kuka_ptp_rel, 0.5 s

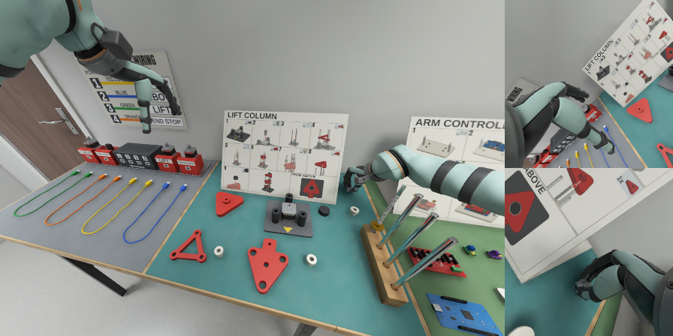R joints 93 56 -85 74 -115 51 -162, 690 -204 31, 1 0 -100, 96 27 1, 17, tips 13 24 105, 20 53 106, 5 55 105. L joints 110 89 -53 107 131 -115 84, 484 285 343, 0 0 -100, -100 0 0, 81, tips 13 10 103, 18 -89 104, 3 -90 105. Torso joints 184. Base. Camera 191 21 464, 77 20 -60, 22 -97 -5

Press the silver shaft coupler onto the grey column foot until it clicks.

R: GRIP(0.0)
R: SET_thumb({thumb_x 0.2, thumb_y 7.6, thumb_z 0.1})
R: SET_index({index_x 0.1, index_y -9.3, index_z 0.3})
R: SET_middle({middle_x -0.1, middle_y -6.1, middle_z -0.2})
